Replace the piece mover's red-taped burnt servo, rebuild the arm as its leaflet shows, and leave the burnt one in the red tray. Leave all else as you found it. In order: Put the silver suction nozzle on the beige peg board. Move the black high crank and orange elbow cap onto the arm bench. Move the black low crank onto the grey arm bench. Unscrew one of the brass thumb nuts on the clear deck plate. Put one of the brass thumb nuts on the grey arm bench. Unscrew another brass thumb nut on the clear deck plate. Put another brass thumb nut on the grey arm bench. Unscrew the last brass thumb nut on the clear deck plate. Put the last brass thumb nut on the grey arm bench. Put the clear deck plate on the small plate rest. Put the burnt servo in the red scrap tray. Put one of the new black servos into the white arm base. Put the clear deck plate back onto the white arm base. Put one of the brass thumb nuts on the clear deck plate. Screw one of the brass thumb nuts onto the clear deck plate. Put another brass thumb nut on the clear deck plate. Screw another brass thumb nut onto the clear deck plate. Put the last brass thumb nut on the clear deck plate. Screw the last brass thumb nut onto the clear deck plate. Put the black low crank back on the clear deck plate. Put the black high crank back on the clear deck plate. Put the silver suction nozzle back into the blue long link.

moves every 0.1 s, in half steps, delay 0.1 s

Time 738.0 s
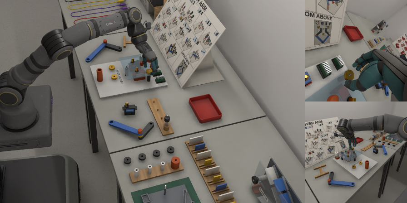C544 R500763565501600500560500420036t512515604i518563605m504564605e420714535

hold
hold
hold
hold
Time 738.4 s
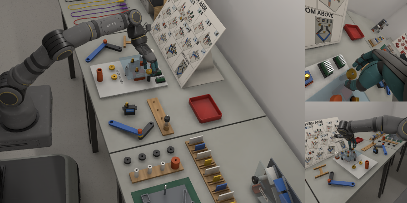C544 R500765565501600500560499420036t512515604i518563605m504564605e420714535

Rt501501500i500499500m500499500
Rt501505500i500496500m500496500
hold
Ri500496500m500496500
Rt500503500i500496500m500496500
Rt500503500m500496500
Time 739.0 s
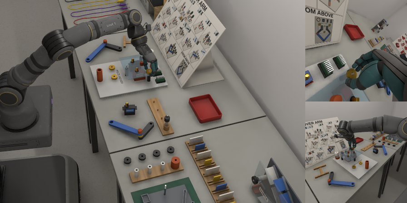C544 R500765565501600500560500420028t513519604i518560605m504560605e420714535

Rt500503500i500496500m500496500
Rt500503500i500496500m500496500
Rt500499500m500496500
Ri500501500m500496500
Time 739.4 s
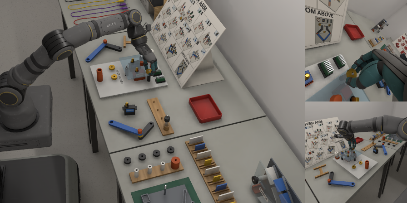C544 R500765565501600500560499420022t513520604i518555605m504554605e420714535

Rt500503500i500499500m499500500
Rt500510498i500495499m500499499
Rt500511498i500494499m500498499
Rt500508499
Rt500508498m500497499
Rt501510498i499493498
Rt501510497
Rt501512497i499491498m500495499
hold
R500500498500498500500t501513496i499491497m500495498
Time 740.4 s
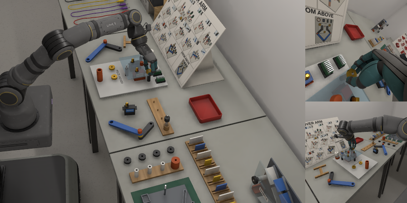C544 R500765565501600500560500420019t513523604i518554605m503553605e420714535

R500500498500486500500
R500500498500470500500t501514496
R500500498500454500500i500491497
R500498498500442500500m501496499
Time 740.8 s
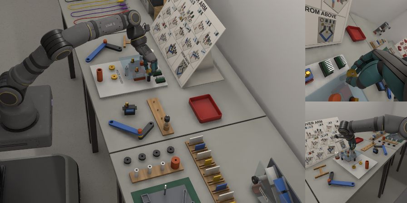C544 R500765565501600500566499425019t514522604i517554605m503553605e419713534

R500498498500436500500t500516496i500490497e468468454
R500498498500432500500t500517495
R500498498500432500500m500495498
R500498498500430500500
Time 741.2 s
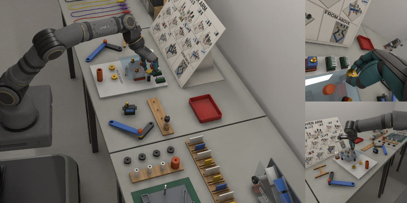C544 R499765565501600500587499451018t514523604i518554605m503553605e415708528

R500498498500430500500
R500500498500430500500
R500500498500432500500e488500450
R502500498500432500500
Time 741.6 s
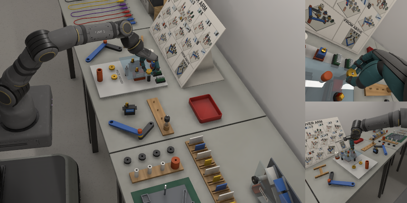C544 R499765565501600500599499490018t514523604i518554605m503553605e410705520

R502500498502432500500
R500500500500430500500
R502500498502430500500
R502500498500430500500t499516495i499489496m501495498
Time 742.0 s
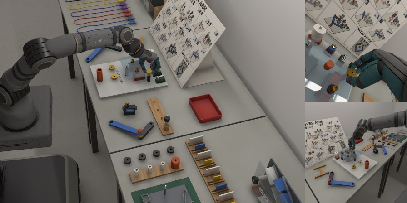C544 R499765565501600500598499521018t514523604i518554605m503553605e410707514

R502500498502432500500
R502500498500432500500
R502500498500432500500
R502500498500430500500e546572456
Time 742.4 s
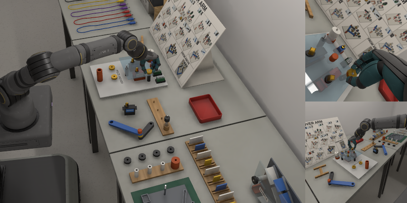C544 R499765565501600500584500555018t513523604i518554605m503553605e414713505

R502500498502430502500
R502500498502430502500
R502500500500432502500
R500500500500432500500
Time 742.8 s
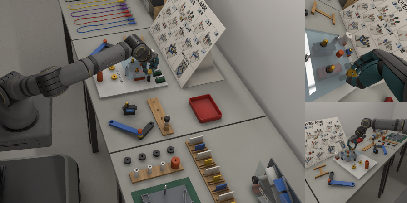C544 R499765565500600500555500584018t513523604i518554605m503553605e422726499

R500500500500432500500
R500500500500430500500
R500500500500434502500
R500500500500438502500
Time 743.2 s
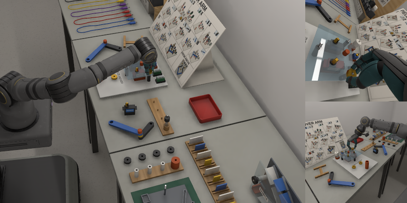C544 R499765565501600500522500598018t513523604i518554605m503553605e428733503

R500500500500454502500
hold
hold
R500500500500496500500
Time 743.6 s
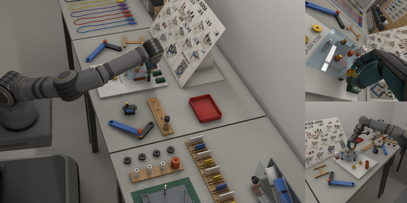C544 R499765565500600500502500600018t513523604i518554605m503553605e432736508

hold
hold
Rt499514496i499491497m501496498
Rt499506499i500496499m500498500
Rt500499500i500501500m500501500
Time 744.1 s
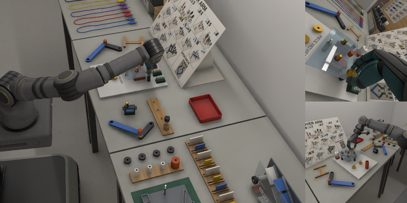C544 R499765565500600500502500600018t513523604i518554605m504553605e432736508

Rt500499500i500501500
Rt500499500i500502500m500502500
Rt500498500i500502500m500503500
Rt500496500i500505500m500506500
Rt500493500i500507500m500509500
Rt500495500i499506500m500507500
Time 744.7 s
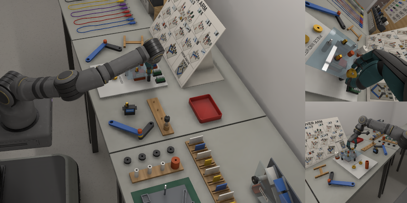C544 R499765565500600500502500600027t513519605i518558605m503558605e432736508

hold
hold
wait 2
R500492500
R500484500
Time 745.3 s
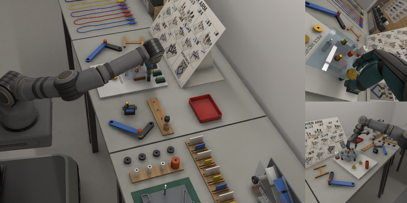C544 R499765565500600500502500600036t513515605i518563605m503563605e432736508

R500478500500512500500
R500478500500530500500e484484476
R500484498500556500500
R502490498500578500500
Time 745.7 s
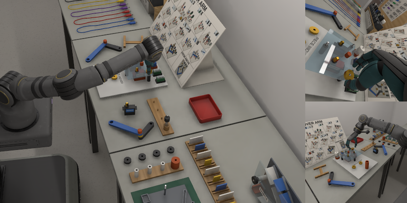C544 R499762565500600500510500600036t513515605i518563605m503563605e431735508

R500494498500592500500
R500498500502598500500
R500500500502602500500e436418488
R500500500502602500500
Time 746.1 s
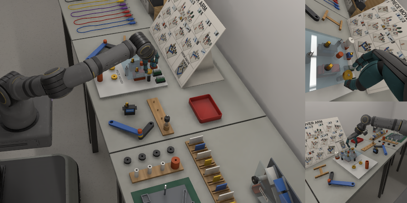C544 R499761565500600499554500584036t513515605i518563605m503563605e424727501

R500500500502602500500
R500500500502602500500
R500500498502604498500
R500498498500604498500e462442586
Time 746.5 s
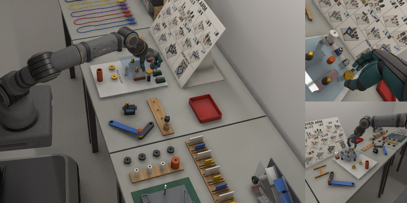C544 R499762565499600500589501545036t513515605i518563605m503563605e414713505

R500496498500604498500
R500494498500604498500
R502496498500604498500
R502496498500604498500
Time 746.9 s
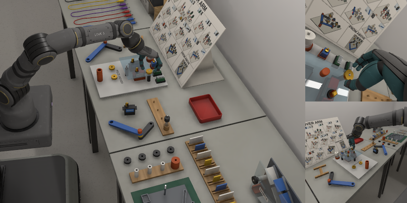C544 R499762565499600500600501492036t513515605i518563605m503563605e410706518

R500498498500604498500
R500500498500604498500
R498500500500594500500e550544560
R500500500498578500500
